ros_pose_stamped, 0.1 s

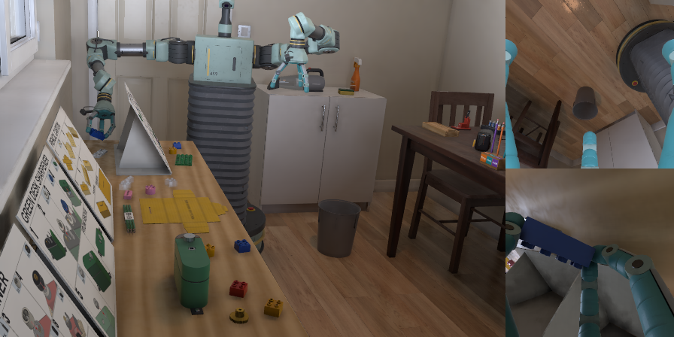R 458 -487 43, 60 7 -79, -63 65 -42, 45, tips 0 -75 146, 7 4 147, -8 4 147. L 527 269 305, 0 0 -100, 0 -100 0, 142, tips 0 82 147, 71 -41 147, -71 -41 147. Base. Camera 2658 -70 598, -95 9 -29, 7 99 7
right_pose: {position: {x: 0.4581, y: -0.4871, z: 0.0425}, orientation: {x: -0.406, y: 0.856, z: -0.102, w: 0.304}}
right_gripper: {position: 0.0452}
right_thumb: {thumb_x: 0.0000, thumb_y: -0.0747, thumb_z: 0.1461}
right_index: {index_x: 0.0066, index_y: 0.0043, index_z: 0.1469}
right_middle: {middle_x: -0.0082, middle_y: 0.0044, middle_z: 0.1467}
left_pose: {position: {x: 0.5271, y: 0.2692, z: 0.3050}, orientation: {x: -1.000, y: 0.000, z: 0.001, w: 0.000}}
left_gripper: {position: 0.1421}
left_thumb: {thumb_x: 0.0000, thumb_y: 0.0820, thumb_z: 0.1466}
left_index: {index_x: 0.0711, index_y: -0.0411, index_z: 0.1465}
left_middle: {middle_x: -0.0711, middle_y: -0.0411, middle_z: 0.1465}
base: {forward: 0.0000, left: 0.0000, turn_left: 0.000}

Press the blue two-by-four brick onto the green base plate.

right_pose: {position: {x: 0.4577, y: -0.4837, z: 0.0401}, orientation: {x: -0.321, y: 0.886, z: -0.060, w: 0.330}}
right_gripper: {position: 0.0300}
right_thumb: {thumb_x: 0.0000, thumb_y: -0.0703, thumb_z: 0.1469}
right_index: {index_x: 0.0045, index_y: 0.0019, index_z: 0.1457}
right_middle: {middle_x: -0.0066, middle_y: 0.0010, middle_z: 0.1451}
left_pose: {position: {x: 0.5271, y: 0.2692, z: 0.3050}, orientation: {x: -1.000, y: 0.000, z: 0.000, w: 0.000}}
base: {forward: 0.0000, left: -0.0002, turn_left: 0.000}
